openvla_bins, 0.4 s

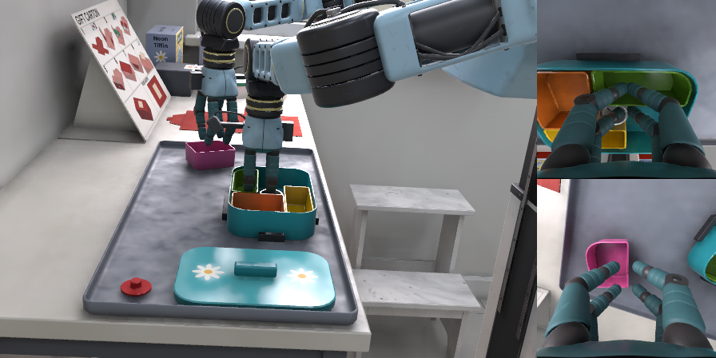R -104 -85 1175, -9 92 39, 42 38 -82, 16, tips 19 -16 131, 19 16 131, -19 16 131, -19 -15 131. L -15 20 1031, -6 93 36, -2 -36 93, 0, tips 19 7 130, 19 -5 130, -19 -7 130, -19 8 130. Base. Camera 422, 6 -93 -36

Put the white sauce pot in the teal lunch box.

128 128 128 128 128 128 37 128 128 128 128 128 128 128 128 128 128 128 128 128 128 128 128 128 128 23 128 131 128 128 124 129 128 124 129 128 132 129 128 128 128
